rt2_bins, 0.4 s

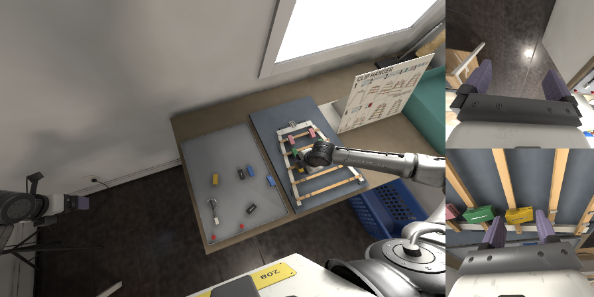R 294 -425 60, 0 0 -100, -100 -4 0, 56. L 386 471 211, 0 0 -100, 0 -100 0, 94. Base. Head -18 69. Camera 213 -18 800, 35 -11 -93, -31 -95 0

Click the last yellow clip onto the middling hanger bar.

0 135 167 135 128 129 197 92 128 128 128 128 128 128 0 128 128 128 128 128
